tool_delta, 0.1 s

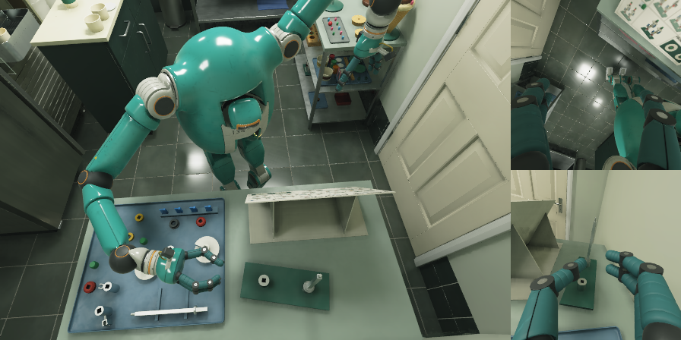R -123 714 126, 99 13 -11, -7 -26 -96, 27, tips 0 -22 146, 12 22 146, -12 22 146. L 305 579 684, 0 100 0, -84 0 -55, 126, tips 0 75 145, 12 -74 147, -12 -74 147. Base. Camera 939, -3 86 51, 100 3 0

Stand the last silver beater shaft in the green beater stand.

R495505484504493484499t500500499i500499500m500499500 L500500500
